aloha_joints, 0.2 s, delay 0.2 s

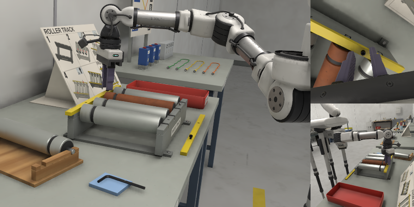R joints 60 112 -94 80 -68 90 156, 792 -185 107, 1 -1 -100, 68 -73 1, 28. Torso joints 528. Base. Camera 353 880 377, 24 -93 -27, -96 -27 9
[1.040, 1.949, -1.647, 1.394, -1.193, 1.563, 2.726, 0.26, 0.528, 0.000, 0.000, 0.000]

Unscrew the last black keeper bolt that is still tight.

[1.041, 1.937, -1.658, 1.404, -1.203, 1.548, 2.730, 0.17, 0.528, 0.000, 0.000, 0.000]
